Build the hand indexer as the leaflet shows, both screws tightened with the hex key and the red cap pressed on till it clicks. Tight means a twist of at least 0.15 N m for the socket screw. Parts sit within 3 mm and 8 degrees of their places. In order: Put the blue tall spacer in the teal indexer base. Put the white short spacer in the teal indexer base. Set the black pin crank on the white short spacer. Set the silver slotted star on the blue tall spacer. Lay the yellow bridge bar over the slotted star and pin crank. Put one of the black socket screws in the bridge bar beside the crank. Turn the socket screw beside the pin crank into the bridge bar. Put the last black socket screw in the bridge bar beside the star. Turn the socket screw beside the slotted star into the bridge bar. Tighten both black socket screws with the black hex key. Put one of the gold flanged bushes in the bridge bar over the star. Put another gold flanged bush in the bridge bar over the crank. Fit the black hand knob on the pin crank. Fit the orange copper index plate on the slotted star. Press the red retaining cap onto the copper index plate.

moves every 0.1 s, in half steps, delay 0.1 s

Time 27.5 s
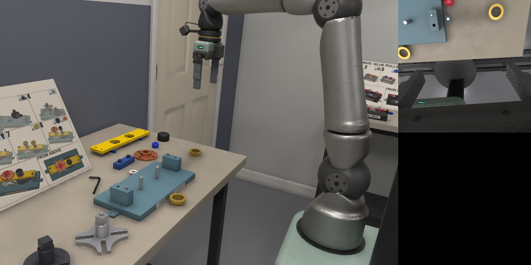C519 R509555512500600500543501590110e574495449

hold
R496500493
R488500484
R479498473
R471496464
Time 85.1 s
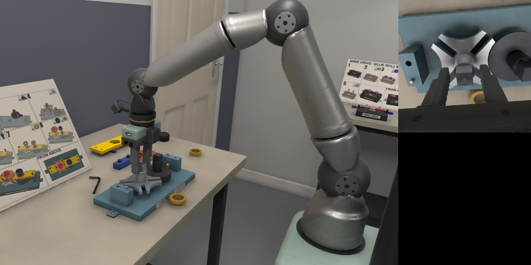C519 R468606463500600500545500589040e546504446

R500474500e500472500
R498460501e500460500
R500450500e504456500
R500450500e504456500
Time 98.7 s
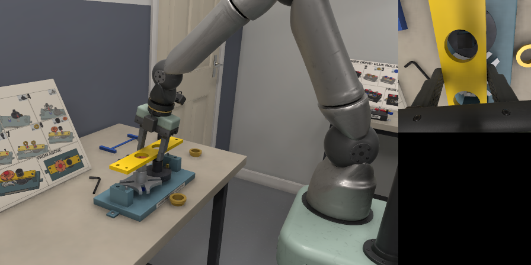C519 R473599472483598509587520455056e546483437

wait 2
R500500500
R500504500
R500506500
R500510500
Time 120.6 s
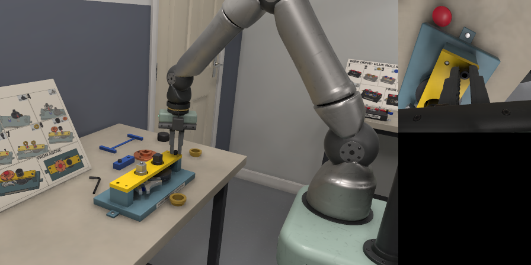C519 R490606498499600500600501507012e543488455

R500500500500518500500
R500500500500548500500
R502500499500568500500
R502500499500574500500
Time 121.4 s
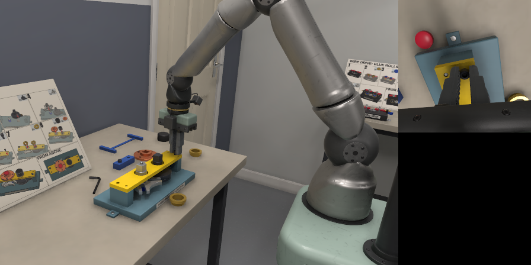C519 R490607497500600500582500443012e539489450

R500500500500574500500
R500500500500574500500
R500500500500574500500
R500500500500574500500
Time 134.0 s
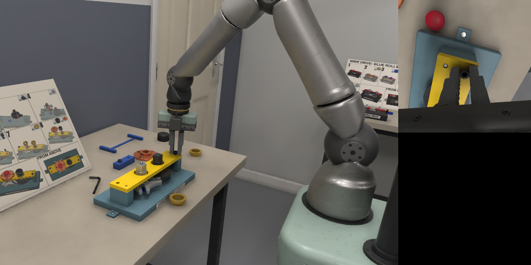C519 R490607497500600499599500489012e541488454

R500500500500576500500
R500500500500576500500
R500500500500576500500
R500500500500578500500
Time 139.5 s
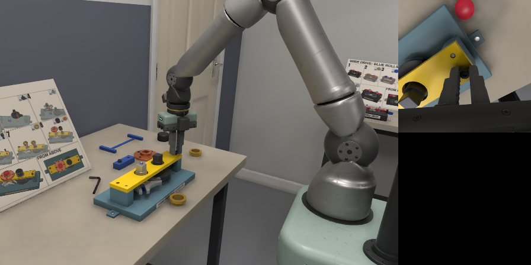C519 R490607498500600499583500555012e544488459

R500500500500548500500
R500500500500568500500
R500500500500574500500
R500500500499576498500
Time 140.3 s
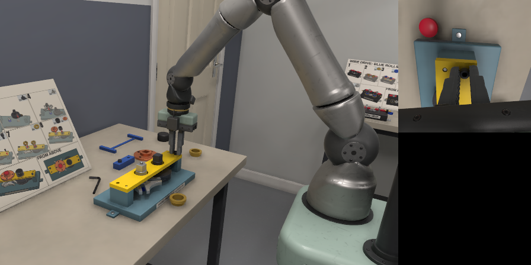C519 R490607497500600499595500469012e541489453

R500500500500574500500
R500500500500574500500
R500500500500574500500
R500500500500574500500
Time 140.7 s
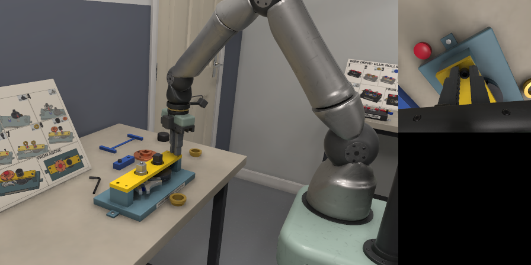C519 R490607497500600499563500422012e538490449

R500500500500576500500
R500500500500576500500
R500500500500574500500
R500500500500574500500
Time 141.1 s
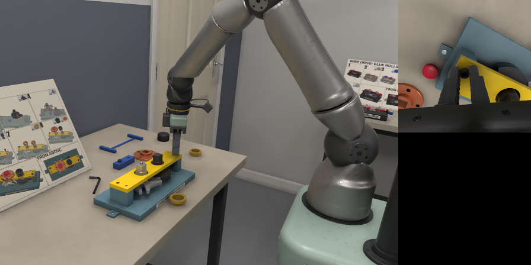C519 R490607497499600499509499400012e535491444

R500500500499574498500
R500500500499574498500
R500500500502574499500
R500500500502574499500
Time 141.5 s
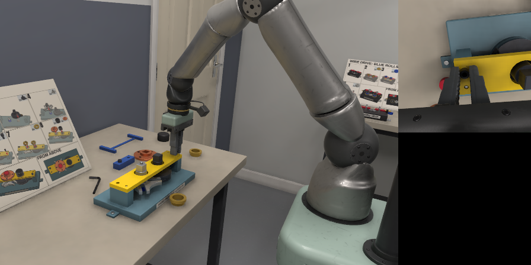C519 R490607497499600499447499415012e532493439

R500500500500558500500
R500500500500528500500
hold
hold
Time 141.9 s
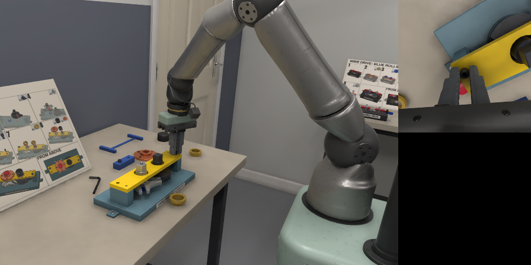C519 R489607497499600500422500438012e529495435

R500500500500498500508
hold
hold
hold
R500500500500500500497
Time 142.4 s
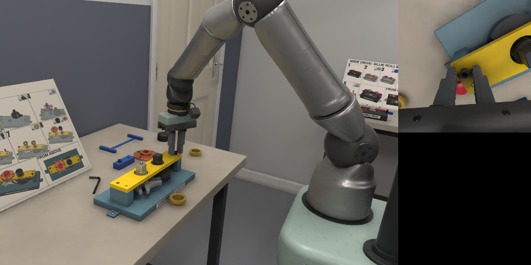C519 R489607497499600500422500437020e529495435

hold
R500500500500500500497
hold
R500500500500500500497
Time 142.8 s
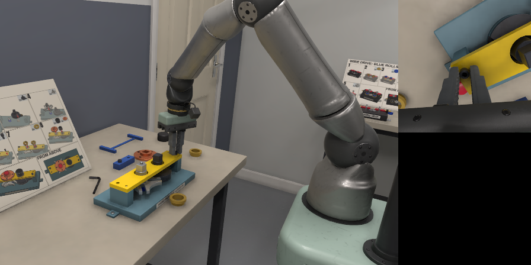C519 R489607497499600500422500437014e529495435

hold
R500500500500500500497
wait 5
R500500500500500500508
hold
hold
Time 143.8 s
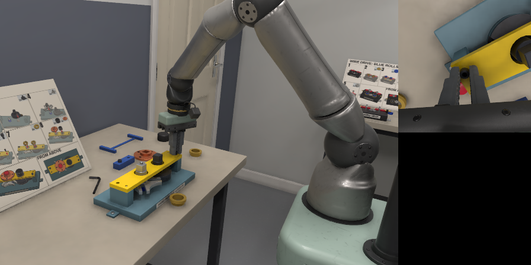C519 R489607497499600500422500437017e529495435

hold
hold
R500500500500474500500
R500500500500426500500
R500500500500394500500
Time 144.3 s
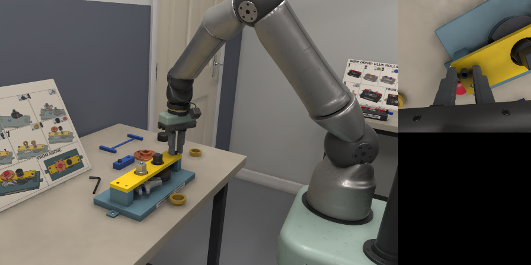C519 R489607497499600500424500435020e530495436

R500500500501384502500
R500500500501384502500
R500498500502384499500
R500498500502384499500
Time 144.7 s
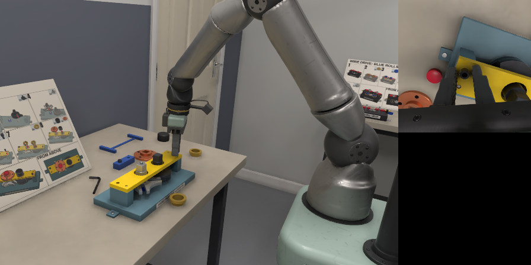C519 R490607497499600500493500400020e535491443

R500500500500384500500
R500500500500384500500
R500500500500384500500
R500500500500384500500
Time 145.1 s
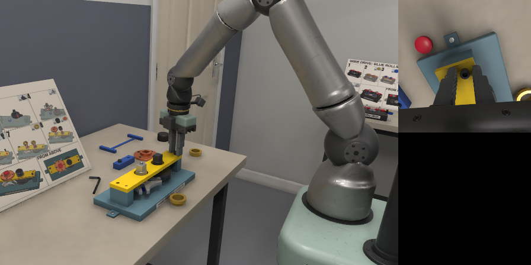C519 R490607497499600500581501441020e539489450

R500500500500384500500
R500500500501384502500
R500500500501386502500
R500500500500412500500
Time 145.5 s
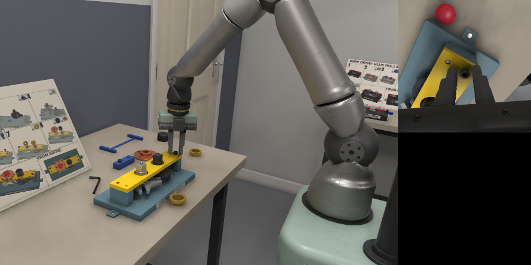C519 R490607498499600500596501527020e544488457

R500500500500458500500
hold
hold
hold
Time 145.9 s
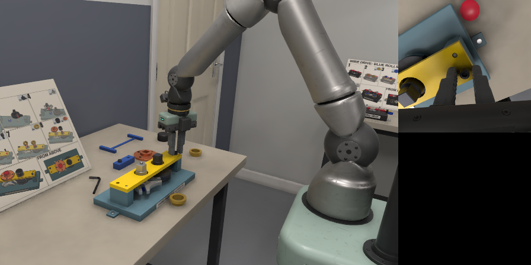C519 R490607498498600500578501563020e545487459

hold
R500500500500500500497
R500500500500500500496
R500500500500500500497
hold
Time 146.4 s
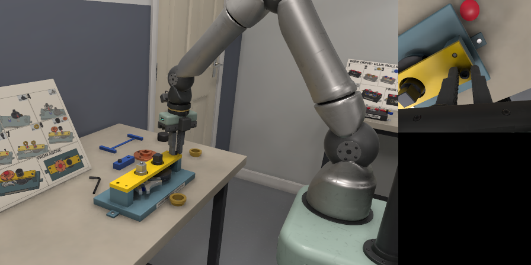C519 R490607498498600500578501563014e545487459

R500500500500500500497
hold
R500500500500500500497
hold
hold
hold
hold
R500500500500500500496
R500500500500500500508
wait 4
R500500500500508500500
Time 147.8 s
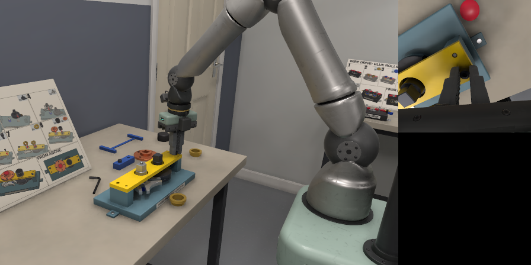C519 R490607498498600500578501563012e545487459

R500500500500520500500
R500500500499528498500
R500500500499530498500
R500500500500530500500
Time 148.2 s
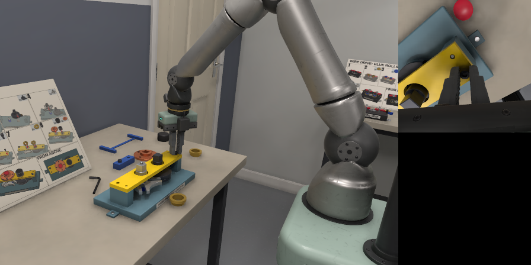C519 R490607498499600499587501550012e545488459

R500500500500530500500
R500500500500530500500
R500500500500530500500
R500500500500530500500
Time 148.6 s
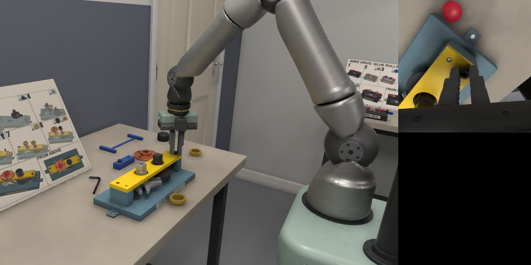C519 R490607498499600500595501531012e544488457

R500500500500530500500
R500500500500528500500
R500500500500528500500
R500500500500530500500
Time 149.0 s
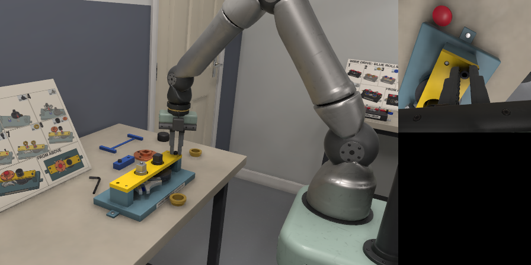C519 R490607498499600500600501506012e543488455

R500500500500530500500
R500500500500530500500
R500500500500530500500
R500500500500530500500
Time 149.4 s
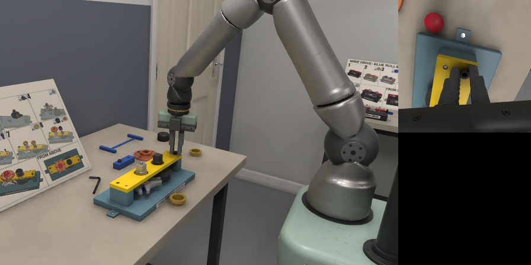C519 R490607498499600500599501485012e542488454

R500500500500530500500
R500500500500522500500
R500500500500510500500
hold
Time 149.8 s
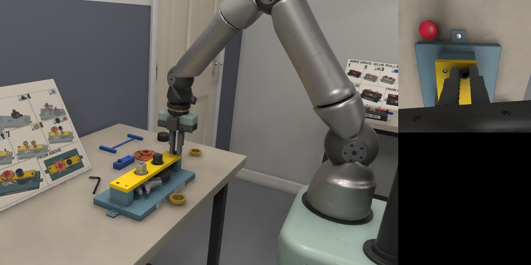C519 R490607497499600500593501464012e541488452

hold
R500500500500516500500
R500500500500546500500
R500500500500566500500
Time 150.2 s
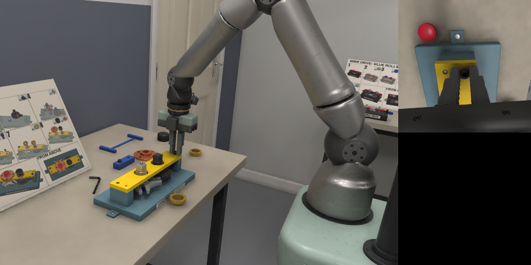C519 R490607497499600500589501454012e540489452

R500500500498572501500
R500500500498572501500
R500500500500570500500
R500500500500572500500
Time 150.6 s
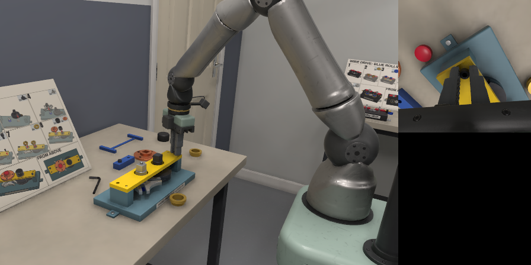C519 R490607497499600500552501414012e538489448

R500500500500572500500
R500500500499572498500
R500500500499572498500
R500500500500572500500
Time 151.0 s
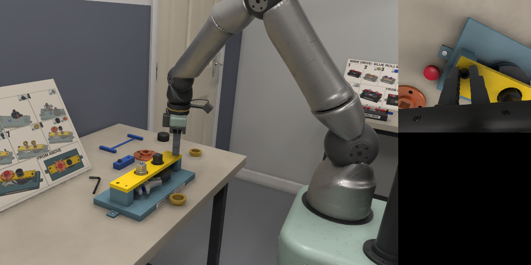C519 R490607497500600500498500400012e535491443

R500500500500570500500
R500500500500570500500
R500500500500572500500
R500500500500572500500
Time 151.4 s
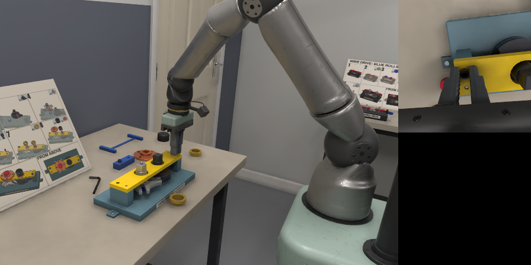C519 R490607497499600500446500416012e532493439

R500500500500554500500
R500500500500526500500
hold
hold
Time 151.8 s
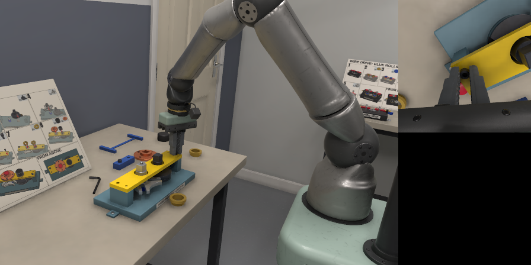C519 R490607497499600500422499438012e529495435

R500500500500500500514
R500500500500500500508
hold
hold
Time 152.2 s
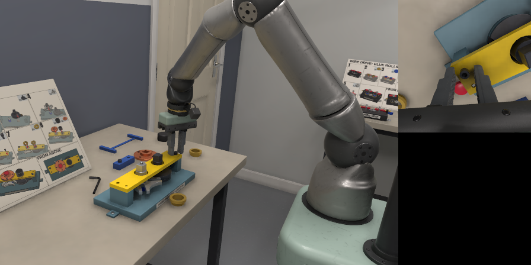C519 R490607497499600500422499438020e529495435

hold
hold
R500500500500474500500
R500500500500426500500
R500500500500394500500
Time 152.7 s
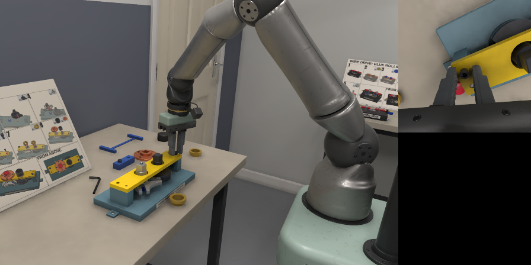C519 R490607497499600500433500426020e530495436

R500500500501384502500
R500500500503384501500
R500498500502384499500
R500500500500384500500
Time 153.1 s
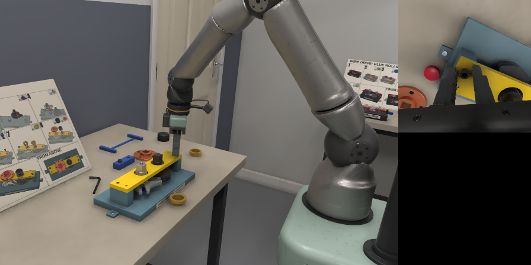C519 R490607497499600501515501401020e535491443

R500500500500384500500
R500500500500384500500
R498500501500384500500
R501500502500384500500
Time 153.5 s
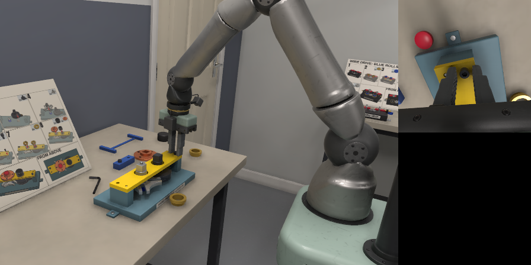C519 R490607497499600500587501450020e539489450

R502500499500384500500
R500500500500384500500
R500500500501384502500
R500500500501412502500
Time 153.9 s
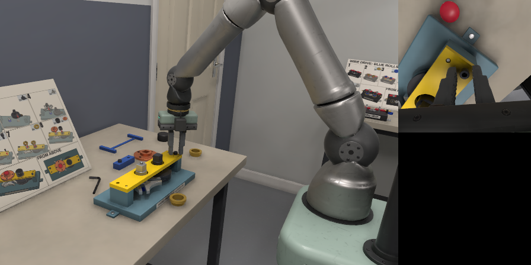C519 R490607498499600500593501537020e543488457

R500500500500460500500
R499500498
hold
hold
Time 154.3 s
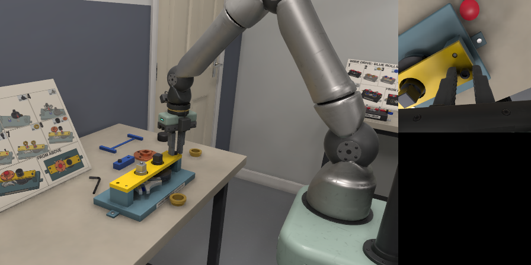C519 R490607497499600500578501562020e545488459

hold
R500500500500500500497
R500500500500500500496
R500500500500500500497
hold
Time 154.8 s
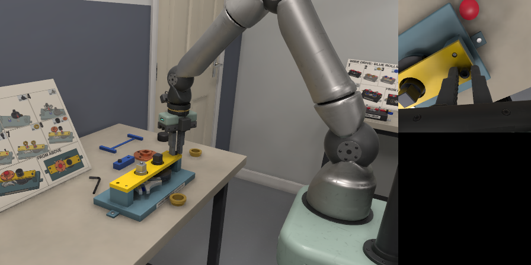C519 R490607497499600500578501562016e545488459

R500500500500500500497
hold
R500500500500500500497
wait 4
R500500500500518500500
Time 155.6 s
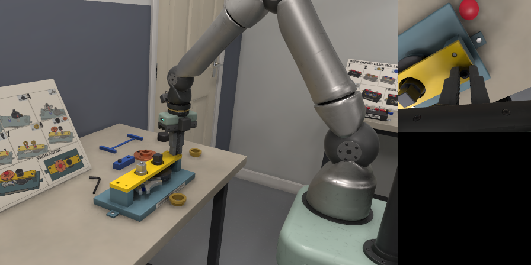C519 R490607497499600500578501562012e545488459

R500500500500550500500
R500500500500570500500
R500500500500576500500
R500500500500578500500
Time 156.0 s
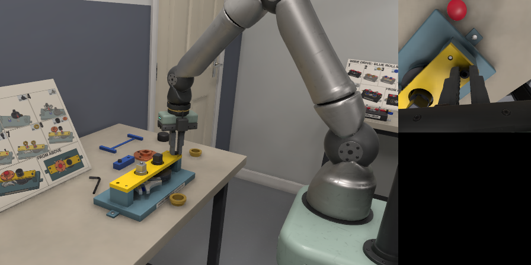C519 R490607497499600500594501534012e544488457

R500500500500578500500
R500500500500576500500
R500500500498576501500
R500500500498576501500
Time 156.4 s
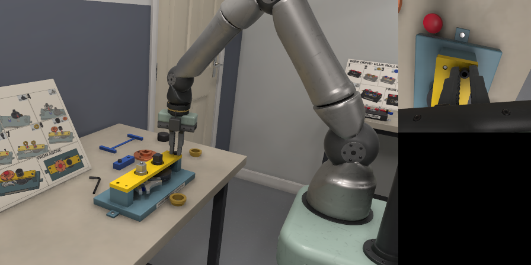C519 R490607497499600500597501475012e541488453

R500500500499576498500
R500500500499578498500
R500500500500578500500
R500500500500576500500
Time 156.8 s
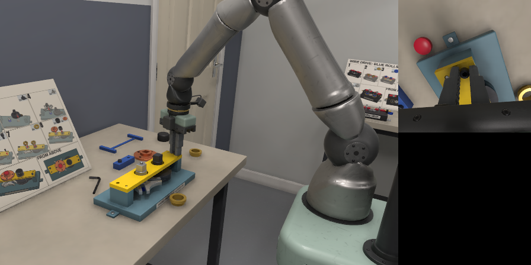C519 R490607497499600500566500425012e538489449

R500500500500576500500
R500500500500576500500
R500500500500576500500
R500500500500578500500
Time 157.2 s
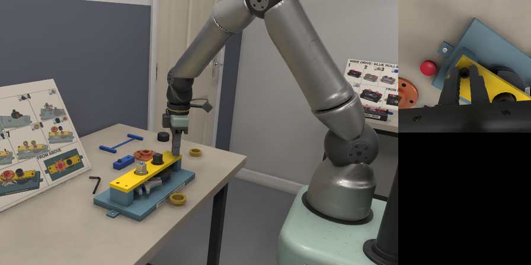C519 R490607497499600500512500401012e535491444

R500500500500578500500
R500500500498576501500
R500500500498576501500
R500500500499576498500
